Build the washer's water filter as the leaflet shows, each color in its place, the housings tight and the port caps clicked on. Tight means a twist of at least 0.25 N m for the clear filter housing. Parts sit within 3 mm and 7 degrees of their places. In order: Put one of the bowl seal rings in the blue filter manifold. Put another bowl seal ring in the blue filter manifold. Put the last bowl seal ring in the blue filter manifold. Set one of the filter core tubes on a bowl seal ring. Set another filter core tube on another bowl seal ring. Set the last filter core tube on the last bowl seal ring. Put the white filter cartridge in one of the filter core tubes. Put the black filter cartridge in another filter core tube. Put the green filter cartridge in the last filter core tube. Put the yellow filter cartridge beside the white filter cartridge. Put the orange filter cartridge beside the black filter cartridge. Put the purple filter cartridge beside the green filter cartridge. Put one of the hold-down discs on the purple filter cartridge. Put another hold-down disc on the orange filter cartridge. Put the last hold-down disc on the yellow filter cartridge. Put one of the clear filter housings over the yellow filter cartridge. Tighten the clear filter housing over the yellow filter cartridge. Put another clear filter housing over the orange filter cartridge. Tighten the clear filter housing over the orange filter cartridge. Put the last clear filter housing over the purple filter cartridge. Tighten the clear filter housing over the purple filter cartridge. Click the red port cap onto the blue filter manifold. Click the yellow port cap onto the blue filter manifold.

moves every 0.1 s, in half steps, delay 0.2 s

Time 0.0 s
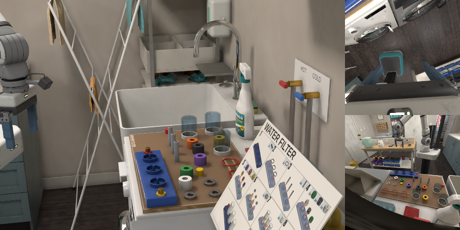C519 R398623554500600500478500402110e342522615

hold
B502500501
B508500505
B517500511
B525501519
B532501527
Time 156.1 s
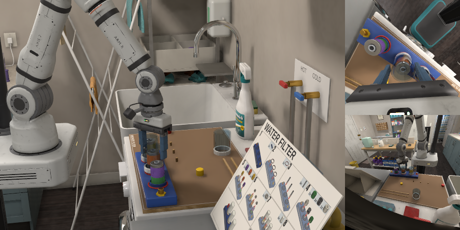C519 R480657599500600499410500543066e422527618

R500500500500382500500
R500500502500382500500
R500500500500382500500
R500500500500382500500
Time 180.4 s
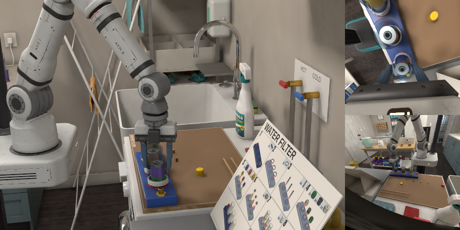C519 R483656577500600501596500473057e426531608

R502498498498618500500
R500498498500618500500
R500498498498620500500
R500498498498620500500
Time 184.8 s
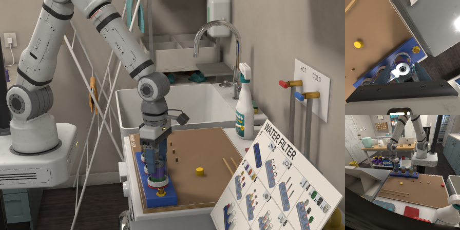C519 R483656577500600500481500402066e426531608

R500500500500382500500
R500500500500382500500
R500500500500382500500
R500498500500382500500
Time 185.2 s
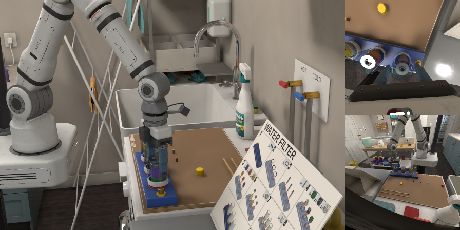C519 R483656577500600500564500424066e426531608

R500498500500400500460
R500500500500444500460
R500500500500484500460
R500500500500500500460
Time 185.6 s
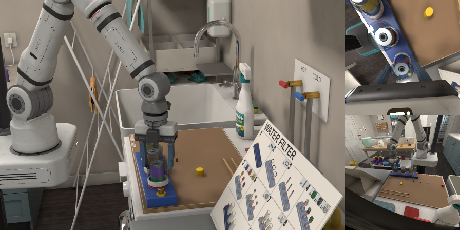C519 R483656577500600500600500490066e426531608

R502500500500502500490
R502500500500500500490
R502500500500518500490
R502500500500564500500
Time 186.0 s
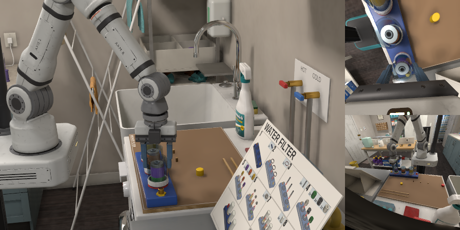C519 R483656577500600500600500493057e426531608

R502500500500604500500
R502500500500618500500
R502500500500620500500
R502500500500620500500
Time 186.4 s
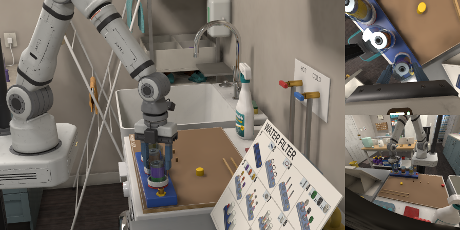C519 R483656577500600500582500443057e426531608

R502500500500620500500
R502500500500620500500
R502500498500620500500
R502500498500620500500
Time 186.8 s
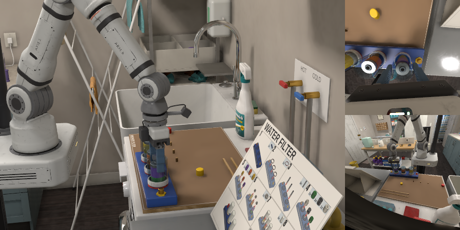C519 R483656577500600500508500400057e426531608

R502500498500620500500
R502500498500620500500
R502500498500620500500
R502500498500620500500
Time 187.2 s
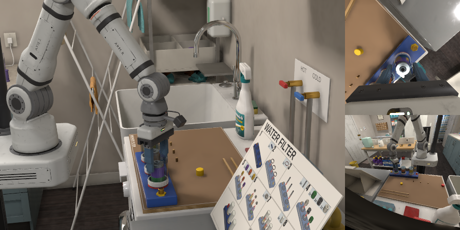C519 R483656578500600500428500431057e426531608

R502500498500620500500
R502500498500620500500
R502500498500620500500
R502500498500620500500
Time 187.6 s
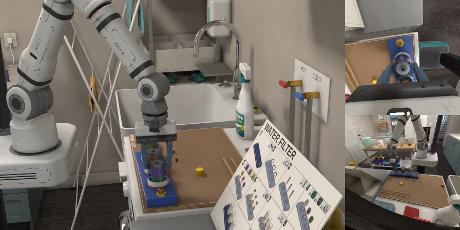C519 R483656578500600500401500512057e426531608

R502500498500620500500
R502500498500620500500
R502500498500620500500
R502500498500620500500
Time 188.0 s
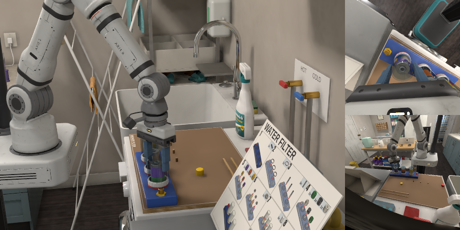C519 R484657578500600500447500585057e426531608

R502500498500602500500
R502500498500556500500
hold
hold
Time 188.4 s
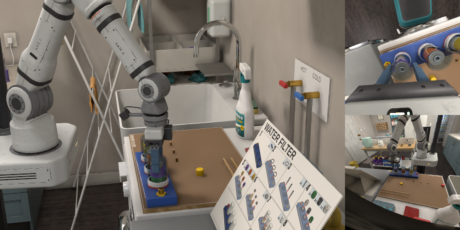C519 R484657577500600500521500598057e426531608

R500500500
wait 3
R500500500500500500514
R500500500500500500509
hold
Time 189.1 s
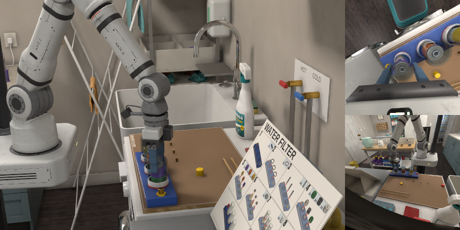C519 R484657577500600500524500597057e426531608

hold
hold
R500498500500470500500
R502498500500424500500
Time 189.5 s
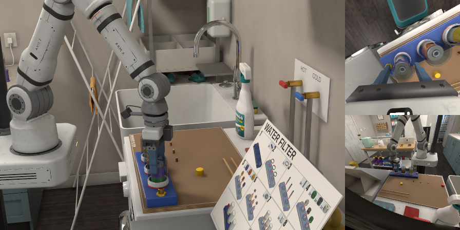C519 R484657577500600500524500597066e426531608

R502498500500396500500
R500500500500386500500
R498500500500384500500
R500500500500386500500
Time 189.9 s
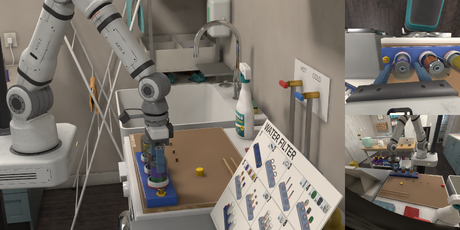C519 R484656578500600500456500590066e426531608

R500500500500386500500
R500500500500384500500
R500498500500384500500
R500498500500386500500
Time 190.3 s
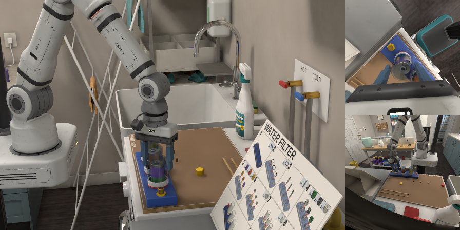C519 R484657578500600499403500525066e426531608

R500500500500386502500
R500500500500386502500
R500500500500384500500
R500500500500384500500
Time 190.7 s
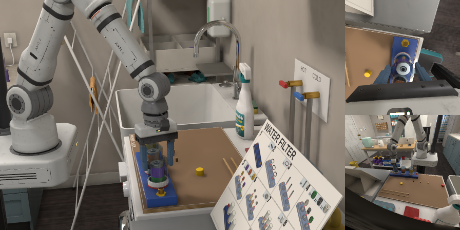C519 R483656578500600499418500443066e426531608

R500500500500386500500
R500500500500386500500
R498500500500384500500
R498500500500384500460
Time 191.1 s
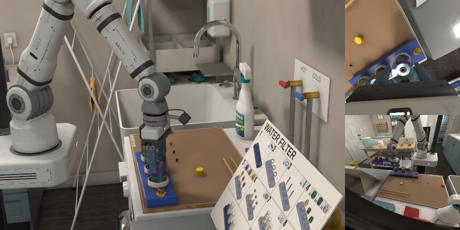C519 R483657578501600500490500400066e426531608

R500500500500416500460
R500500500500462500460
R500498498500490500460
R500498498500500500490
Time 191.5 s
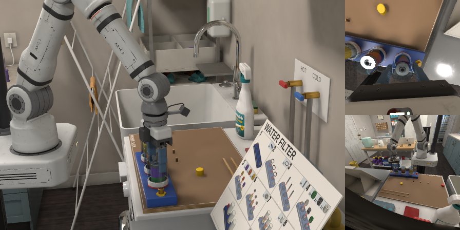C519 R483657577501600500548500412057e426531608

R500498500500530500490
R500500500500574500490
R500500500500600500500
R500500500500608500500
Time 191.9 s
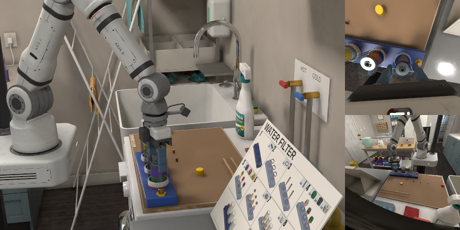C519 R483657577501600500525500403057e426531608

R502500500500608500500
R502500500500608500500
R500500500500608500500
R500498500500608500500
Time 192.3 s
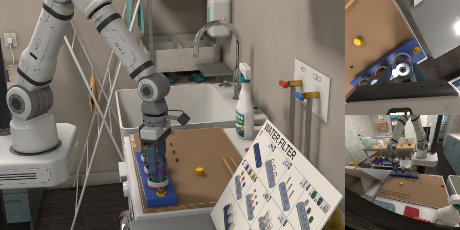C519 R483657578501600500447500415057e426531608

R502498500500608500500
R502498500500610500500
R502498500500610500500
R502498500500608500500
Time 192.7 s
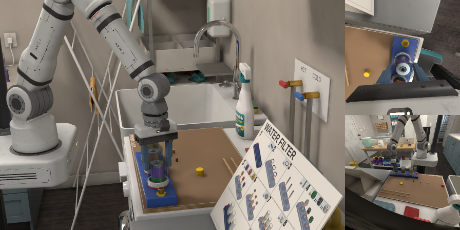C519 R483657578500600499402500480057e426531608

R502498500500608500500
R502498500500608500500
R502498500500608500500
R502498500500608500500
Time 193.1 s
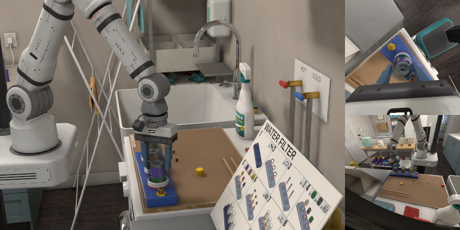C519 R483657578500600499418500558057e426531608

R502498500500598500500
R502498500500584500500
R502498500500564500500
R502498500500546500500
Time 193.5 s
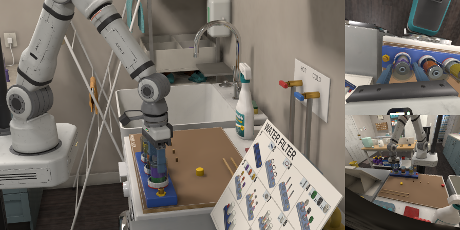C519 R484657578499600500477500597057e426531608

R502498500500528500500
R502498500500516500500
hold
R502498500500506498500
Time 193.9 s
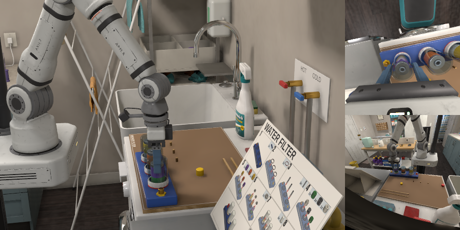C519 R484657577499600500497500600057e426531608

hold
hold
R502498500500510500500
R502498500500520500500
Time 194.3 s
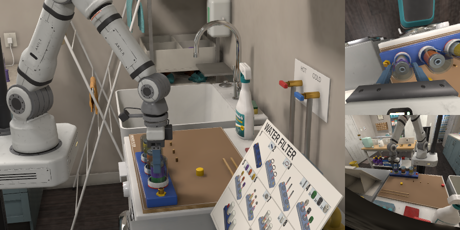C519 R484657577500600500499500600057e426531608

R500498500500522500500
R500498500
hold
R500498500500508500500
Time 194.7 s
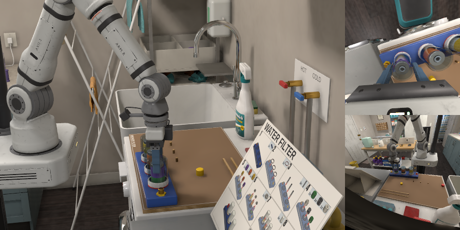C519 R484657577500600500507500600056e426531608

R500498500500508500514
R500498500500506500511
R500498500500506500500
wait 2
R498488500
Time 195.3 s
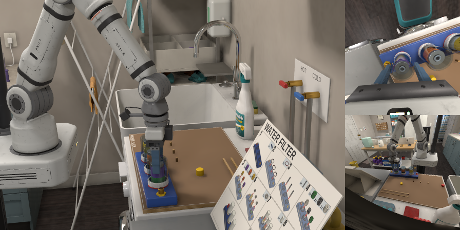C519 R484657577500600500509500600067e426531608

R498470500
R500448500
R500430502500500500468
R501440515500494500500
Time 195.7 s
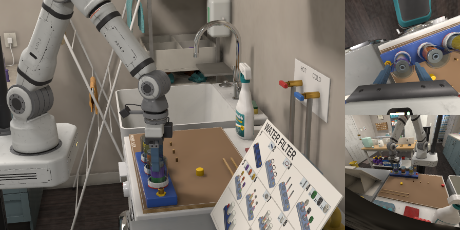C519 R484652577500600500510500599067e423529610

R502466531500484500500
R504488562500464500500
R506496599500444500500
R506498622500432500500
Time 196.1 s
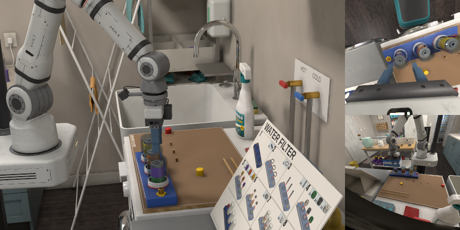C519 R484642582500600500501500600044e417526615

R507500628500428500500
R507500628502426500500
R504500629502424500500
R504500629502424500500
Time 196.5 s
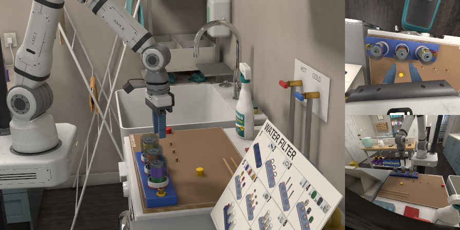C519 R486642608500600499452501588035e414524625

R505500627502424500500
R505500627502426500500
R504500631502426500500
R504510631502424500500
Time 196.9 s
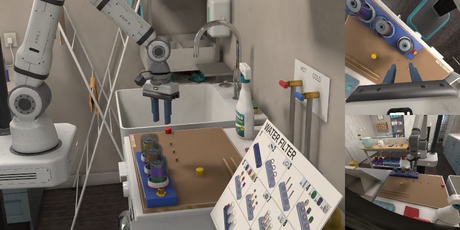C519 R487642636500600499412500548035e415524634

R504524629502424500500
R507548628502424500500
R506572630502424500500
R506588630502426500500
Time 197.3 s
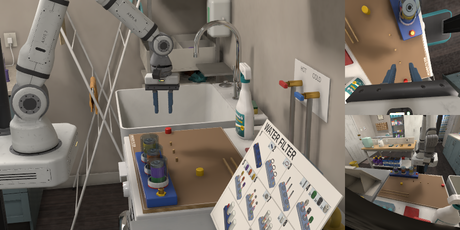C519 R487645664500600499400500494035e421527644

R507592626502430500500
R505578605502442500500
R504554572502460500500
R502528539502478498500
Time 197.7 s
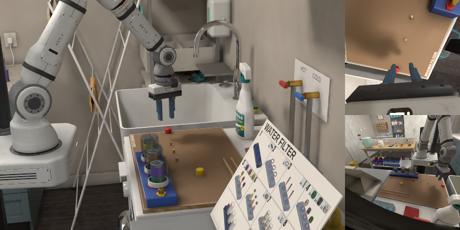C519 R488663691500600499417499444035e434538661

R501510515
hold
hold
R502514500500500500500
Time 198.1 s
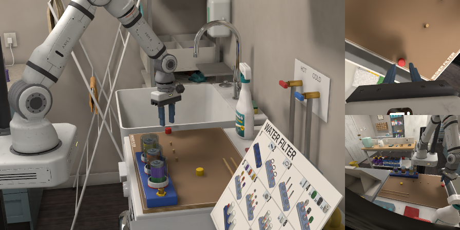C519 R488668699500600500426500433035e436541665

R504526501
R504530501
R502528498
R500522498
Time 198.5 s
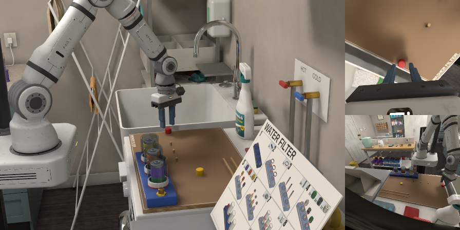C519 R489672699500600500426500433035e438543666

R500514500500500500465
hold
hold
hold
